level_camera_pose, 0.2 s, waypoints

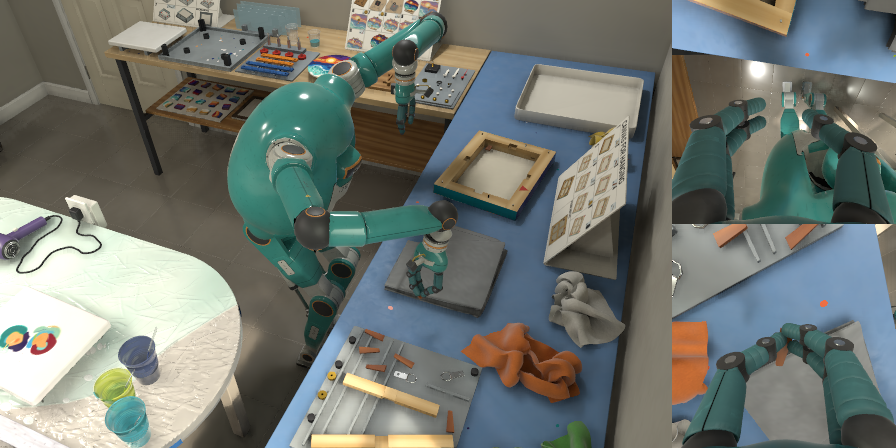R 146 1125 980, -17 98 -11, -67 -3 74, 0, tips 0 -5 145, 12 6 145, -12 11 147. L 147 976 1528, 1 100 1, -34 1 -94, 40, tips 0 29 146, 12 -28 147, -12 -28 147. Base. Camera 2027, -4 67 74, 100 7 0
R537781495483598489433497574000t500500500i500500500m500500500 L537744632501600501466501406040t500500500i500500500m500500500 B500500500

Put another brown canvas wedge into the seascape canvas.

R542780504488598485411496545000t500505498i500499500m500493497 L537744632500600500467500406040
